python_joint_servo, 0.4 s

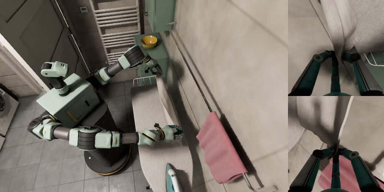R joints 111 -14 -136 52 -1 16 136, 685 246 1165, 46 72 -52, 38 37 85, 0, tips 0 -6 148, 0 9 146, -9 4 148. L joints 133 17 96 122 74 90 48, 326 601 1164, 63 19 -76, -56 -57 -60, 0, tips 0 8 147, 5 -7 147, -6 -6 148. Torso joints 440. Camera 746 -144 2005, -38 47 -80, 81 58 -4
right.servo_j([1.933, -0.241, -2.369, 0.904, -0.021, 0.280, 2.367])
right.gripper.move(0.000)
right.move_thumb(0.000, -0.006, 0.148)
right.move_index(0.000, 0.009, 0.146)
right.move_middle(-0.009, 0.004, 0.148)
left.servo_j([2.318, 0.289, 1.681, 2.137, 1.285, 1.565, 0.842])
left.gripper.move(0.000)
left.move_thumb(0.000, 0.008, 0.147)
left.move_index(0.005, -0.007, 0.147)
left.move_middle(-0.006, -0.006, 0.148)
torso.move(0.440)

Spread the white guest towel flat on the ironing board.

right.servo_j([1.830, -0.244, -2.303, 0.793, -0.048, 0.277, 2.277])
right.gripper.move(0.039)
right.move_thumb(0.000, 0.023, 0.128)
right.move_index(-0.026, -0.015, 0.118)
right.move_middle(0.027, -0.015, 0.117)
left.servo_j([2.277, 0.311, 1.718, 2.106, 1.343, 1.569, 0.833])
left.gripper.move(0.040)
left.move_thumb(0.000, -0.021, 0.127)
left.move_index(-0.026, 0.015, 0.118)
left.move_middle(0.028, 0.016, 0.117)
